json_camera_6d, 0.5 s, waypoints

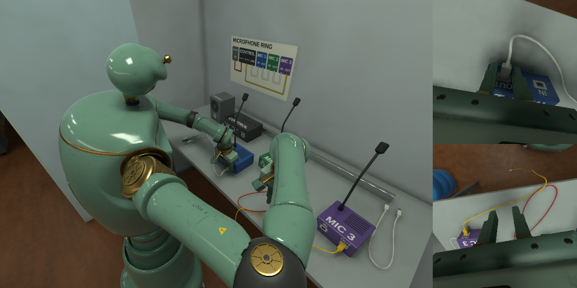R 180 182 598, 2 80 60, -68 -43 59, 27. L 60 112 949, 16 71 69, -65 -45 62, 27. Base. Camera 1507, -2 -80 -60
{"right": {"position": [0.180, 0.182, 0.598], "rotation": [-0.736, 0.419, -0.532, -0.677, -0.435, 0.593], "gripper": 0.027}, "left": {"position": [0.060, 0.112, 0.949], "rotation": [-0.746, 0.544, -0.384, -0.646, -0.451, 0.616], "gripper": 0.027}, "base": [0.000, 0.000, 0.000]}

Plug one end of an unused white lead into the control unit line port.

{"right": {"position": [0.180, 0.182, 0.598], "rotation": [-0.735, 0.419, -0.532, -0.677, -0.435, 0.594], "gripper": 0.027}, "left": {"position": [0.024, 0.080, 0.938], "rotation": [-0.804, 0.477, -0.354, -0.583, -0.522, 0.622], "gripper": 0.018}, "base": [0.000, 0.000, 0.000]}
